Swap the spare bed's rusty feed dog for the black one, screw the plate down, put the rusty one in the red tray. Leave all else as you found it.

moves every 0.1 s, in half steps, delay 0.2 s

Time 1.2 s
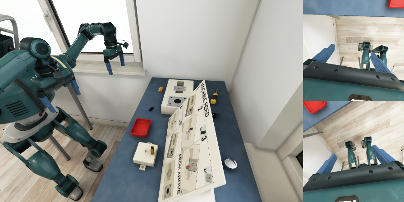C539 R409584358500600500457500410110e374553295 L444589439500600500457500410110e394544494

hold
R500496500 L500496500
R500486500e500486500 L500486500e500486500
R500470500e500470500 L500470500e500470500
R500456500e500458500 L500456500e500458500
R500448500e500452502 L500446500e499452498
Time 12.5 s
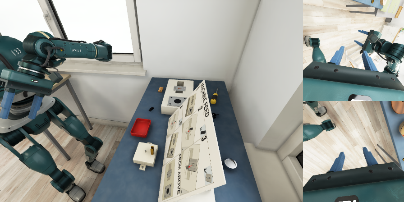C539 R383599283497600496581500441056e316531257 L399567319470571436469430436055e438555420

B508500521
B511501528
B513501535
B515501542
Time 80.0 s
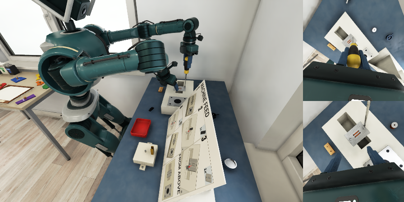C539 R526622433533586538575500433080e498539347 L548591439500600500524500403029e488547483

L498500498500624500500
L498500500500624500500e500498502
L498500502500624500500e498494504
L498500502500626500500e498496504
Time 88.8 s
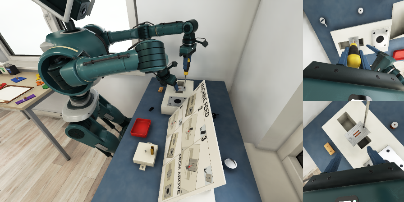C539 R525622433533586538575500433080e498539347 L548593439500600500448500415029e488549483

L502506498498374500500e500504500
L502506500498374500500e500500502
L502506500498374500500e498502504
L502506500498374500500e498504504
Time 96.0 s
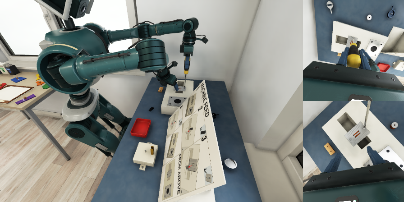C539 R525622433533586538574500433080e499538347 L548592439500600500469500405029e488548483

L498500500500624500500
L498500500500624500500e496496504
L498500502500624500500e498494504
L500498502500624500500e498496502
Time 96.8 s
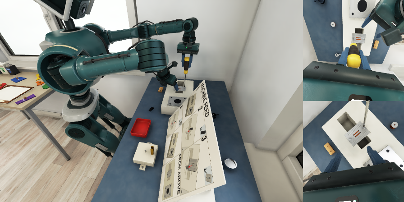C539 R525622433533586538575501433080e499538347 L547591439499600500413499550029e488548483

L502496500498624498500e500496502
L502500500500624500500
L502498502500616500500
L500498500500576500500
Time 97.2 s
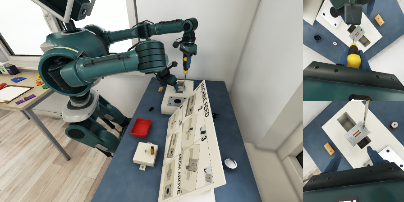C539 R525622433533586538574501433080e498539347 L547591439500600500484500599029e488547484

hold
L500502500
L502500500500500500500
L500500500
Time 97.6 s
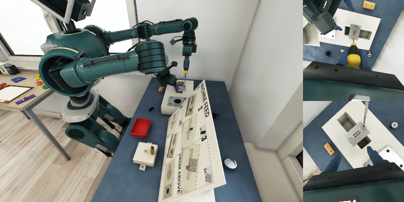C539 R525622433533586538575501433080e498539346 L547591439500600500528500596029e488548484

L500500500
L500510502
L502518502500492500500
L500516500500454500500
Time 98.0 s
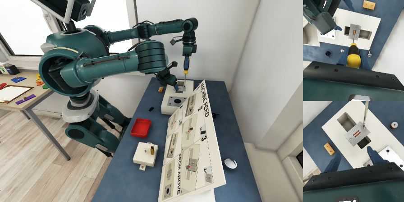C539 R525622433533586538575501433080e498539346 L547591439500600500528500596029e488548484

L500508500500410500500e500500502
L500508500500386500500e500502502
L500508500500380500500e502502500
L500508498500380500500e500506500
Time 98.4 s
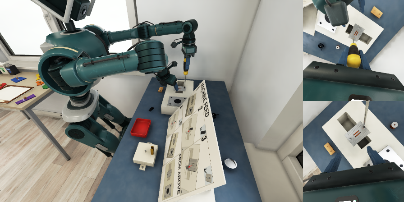C539 R525622433533586538575500433080e498539347 L547593439500600500487500599029e488549484

L500508498500380500500e500502500
L502508498500380500500
L502508498500380500500
L502508498498380500500
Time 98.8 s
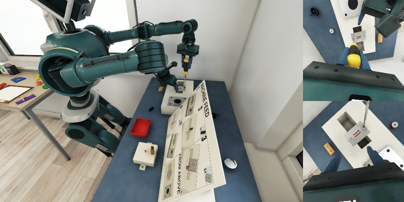C539 R525622433533586538575500433080e498539347 L547593439500600500417500556029e488549484

L500508500498380500500
L502508500498380500500e500502502
L502508498500380500500e500498500
L502508498500380500500
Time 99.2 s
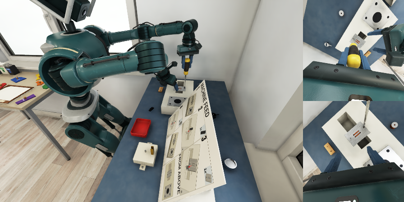C539 R525622433533586538575500433080e498539346 L548593439500600500403500475029e488550483

L502508500498380500500
L502508500498380500500
L502508500498380500500e502504500
L502508500500380500500e500502500
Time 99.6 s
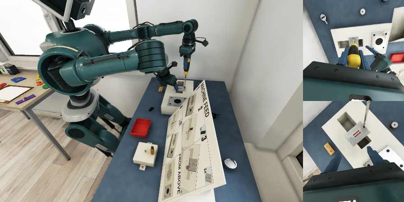C539 R525622433533586538575500433080e499539347 L548593439500600500455500411029e488549483

L502508500500380500500e500504500
L502508500500380500500e500506500
L502508500500380500500e500504500
L502508500500380498500e500506502
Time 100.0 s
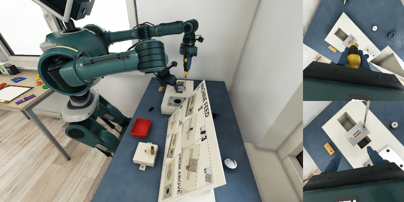C539 R525622433533586538575500433080e498539347 L548593439500600500537500407029e488550483

L502508502500380498500e498508504
L502508502498380498500e501508506
L500508502498380498500e499506506
L500508502500380498500
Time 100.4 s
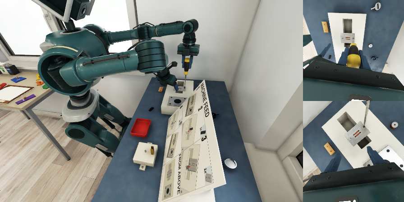C539 R525622433533586538574500433080e499539347 L548593439500600501594500466029e488550483

L500508500500388500500
L502508500500426500500
hold
hold
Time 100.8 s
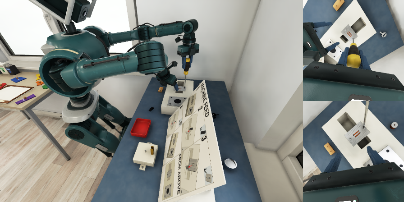C539 R525622433533586538575500433080e498539346 L548593439500600500590500544029e488551483

hold
L502500502500498500500
L500492502500496500500
L500486500500494500500
R500500500498504502503 L500480500500494498500
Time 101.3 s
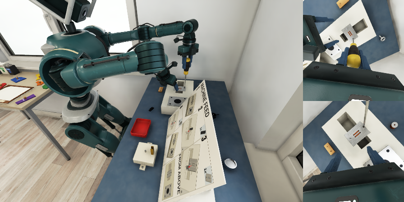C539 R525622433533586538575501433080e498539346 L548593440500600500587500549029e488551483

R506500503497514506500 L500468500
R517500504493526511496 L500456504
R521500506492538517500 L501448524500502500500
R525500507490544519494 L499448548500506500500
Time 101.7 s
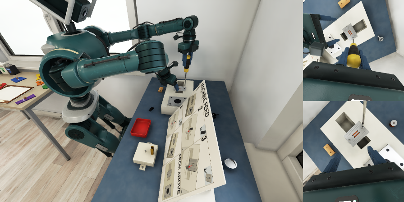C539 R526622433533588534570502429083e498539348 L548588440500600500585500552029e488549483

R525500507490546521500 L498448573500508500500
R525500507490546521497 L497454581500508502500
R523500508490548521500 L497456585500508502500
R523502510490548521500 L497460583500508500500e483476546
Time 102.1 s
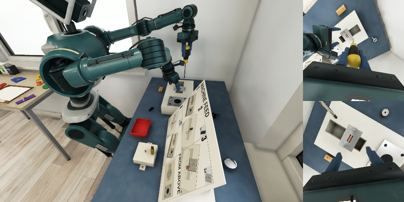C539 R532622435528594518544504410072e499540356 L547577451500600500587499549029e487544488

R521504512492546521500 L498466573500506500500
R522510514494546523496 L500474556502506500500
R522516518496546523500 L501484530
R520524522498546522500
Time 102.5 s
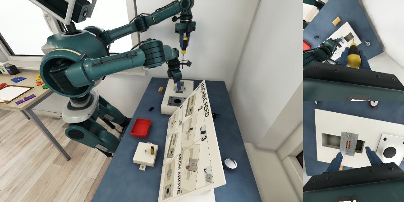C539 R536623437517598504511503401068e499544367 L547569467500600500590500544029e483540497

R516524520500540518500 L500500502
R514520515501530514500
R509512507501516506500
R504504504500506502503
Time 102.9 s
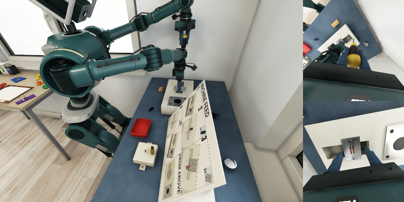C539 R540627441502600500480501402068e498553379 L547568469500600501590499543029e483539498

hold
R500500500500500500496
hold
hold
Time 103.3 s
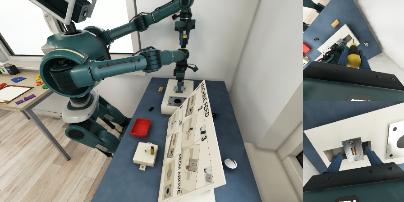C539 R541628441500600501475500403070e497556383 L547568469500600501590499543029e483539498

hold
R500504500
R498510500
R498514500500500500503
R496514498
R498510500500500500496
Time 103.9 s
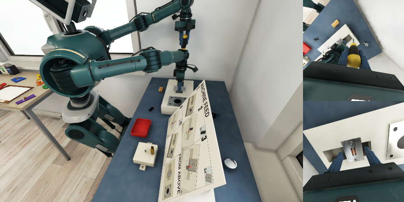C539 R541629441500600500475500403066e497556383 L547568469500600501590499543029e483539498

hold
hold
R500500500500500500460
R500500500500500500460
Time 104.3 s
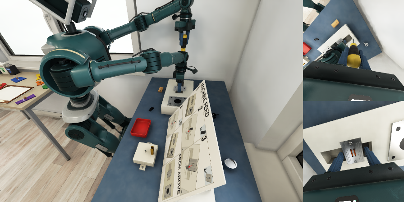C539 R540631441500600500475500403064e497557383 L547568469500600501590499543029e483539498

R500500500500500500460
R500500500500500500490
R500498500500500500490
R500494500500500500490
R500490500
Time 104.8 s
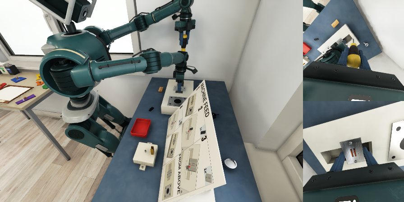C539 R540631441500600500475500403055e497557383 L547568469500600501590499543029e483539498

R500488498
R500488498
R500492500
hold
